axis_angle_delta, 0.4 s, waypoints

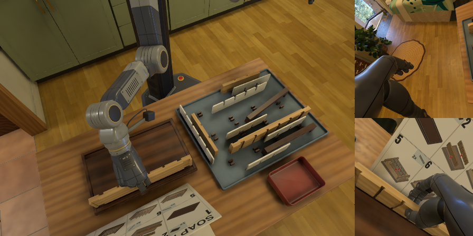R 381 -679 87, 1 -3 -100, 87 -50 2, 11, tips 17 34 124, 24 60 125, 7 59 125, -10 43 56, -22 42 51. L 493 113 266, 0 0 -100, -100 0 0, 96, tips 15 12 123, 21 -106 124, 4 -106 125, -13 -107 122, -28 -104 102. Base. Camera 603 -761 759, -32 40 -86, 83 55 -5

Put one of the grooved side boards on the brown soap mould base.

right position: 0.0 -0.1 -0.8; gripper: 0.0; thumb: 0.3 2.0 -0.8; index: -0.3 -1.0 -0.3; middle: -0.1 -1.0 -0.5; ring: 0.0 -0.1 0.0; little: 0.0 0.0 0.0
left position: 0.0 0.0 0.0; rotation: -0.35 -0.94 -0.03 0.1
base: 0.0 0.0 0.0
